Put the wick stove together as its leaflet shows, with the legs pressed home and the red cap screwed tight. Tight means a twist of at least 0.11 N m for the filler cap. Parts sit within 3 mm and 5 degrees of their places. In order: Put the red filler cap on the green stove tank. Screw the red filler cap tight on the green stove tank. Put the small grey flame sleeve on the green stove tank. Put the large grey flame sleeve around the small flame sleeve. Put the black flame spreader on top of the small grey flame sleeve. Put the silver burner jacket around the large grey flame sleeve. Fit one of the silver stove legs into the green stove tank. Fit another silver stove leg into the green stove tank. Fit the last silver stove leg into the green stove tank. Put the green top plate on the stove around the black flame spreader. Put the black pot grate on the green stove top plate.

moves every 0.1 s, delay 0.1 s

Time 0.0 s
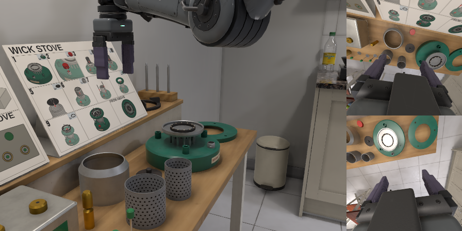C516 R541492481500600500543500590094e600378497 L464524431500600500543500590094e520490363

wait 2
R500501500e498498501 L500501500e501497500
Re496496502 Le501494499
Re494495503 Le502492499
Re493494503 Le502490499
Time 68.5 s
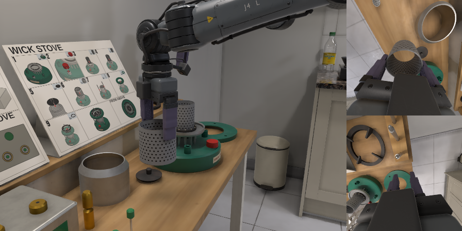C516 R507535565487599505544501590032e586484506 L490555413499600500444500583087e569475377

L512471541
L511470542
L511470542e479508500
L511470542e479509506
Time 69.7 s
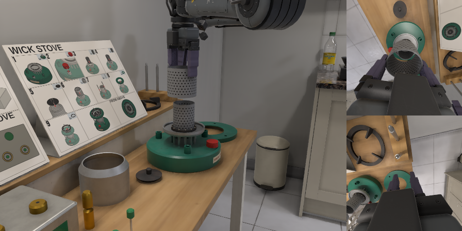C516 R507535565487599506544501590032e586484506 L507529471499600500444500583087e542484387

L502529506
L501530502
L500528500
L500525499
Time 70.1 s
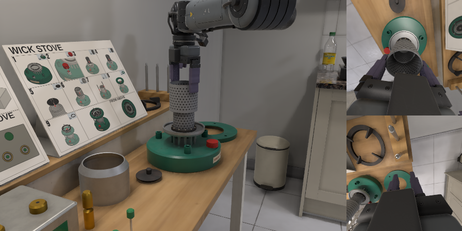C516 R507535565487599505544501590032e586484506 L508541474500600500444500583087e538484389

L500519499
L500512499
L500505499
hold
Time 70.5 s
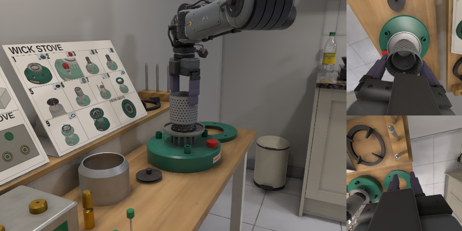C516 R507535565487599505544501590032e586484506 L508550473500600500444500583087e537484388

L500500500
hold
L500501500
L500505500
L500509500
L500509500
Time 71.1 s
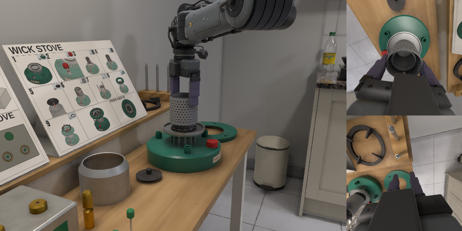C516 R507535565487599505544501590032e586484506 L508551473500600500444500583087e536484388

L500509500
L500508500
L500507500
L501504500
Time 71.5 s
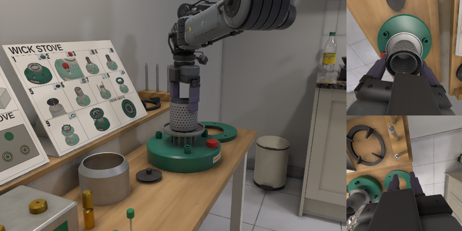C516 R507535565487599505544501590032e586484506 L508555473500600500444500583087e536484389

L501501500
hold
hold
L500501500500500500514
hold
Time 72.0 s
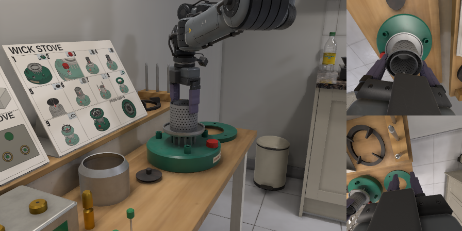C516 R507535565487599505544501590032e586484506 L508556473500600500444499583087e535484388

hold
hold
hold
hold
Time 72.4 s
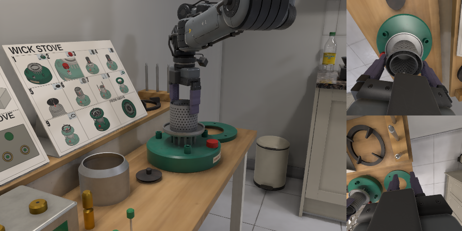C516 R507535565487599505544501590032e586484506 L508556473499600500444499583094e535484388

L500493500
L500481500
L497471496500502500460
L491465488499506500460
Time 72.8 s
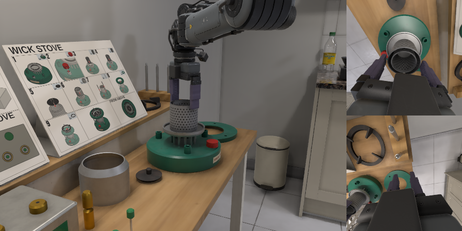C516 R507535565487599505544501590032e586484506 L508551473500600501444499583094e536484388

L484471477499511500460
L479486470500515500460
L477500467500518500460
L477508468499518500472
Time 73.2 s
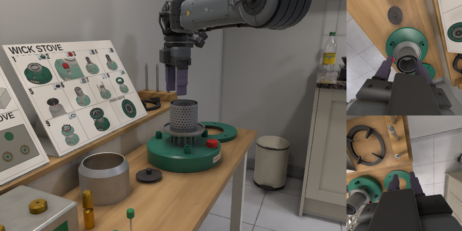C516 R507535565487599505544501590032e586484506 L500541462500600501461499592055e542483384

L479514470499518500500
L482520473500518500500
L484526477500518500500
L485532479500518500500
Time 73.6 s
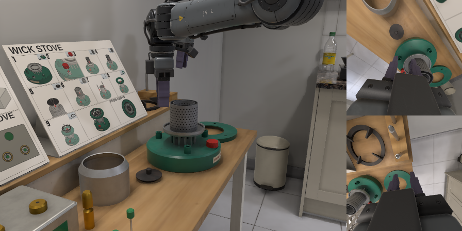C516 R507535565487599505544501590032e586484506 L491548450500600500488500599035e547482381

L486535480500518501500e477500487
L486536480500517501500e471499484
L487536482500516500500e472498486
L490537486500513500500e473498490
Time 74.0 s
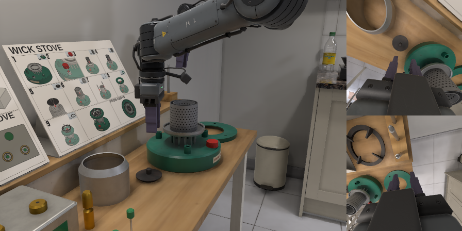C516 R507535565487599505544501590032e586484506 L486562442499600500512500599035e538482376

L493535490500508500500e476498494
L497530494500504500500
L499524498501502500500
L500516500
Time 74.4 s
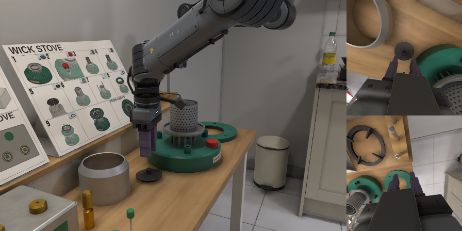C516 R507535565487599505544501590032e586484506 L482578437500600500526500597035e528481374

L500509499
hold
hold
hold
hold
